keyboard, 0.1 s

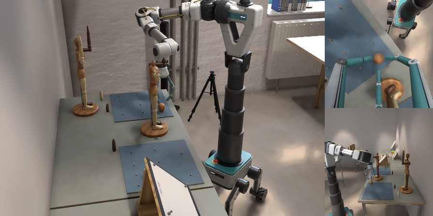R -9 968 1933, 0 100 0, 52 0 -85, 51, tips 0 -32 199, 28 16 199, -27 16 200. Base. Camera 1050, 0 47 88, 100 0 0

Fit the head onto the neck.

> a1 f1 x1
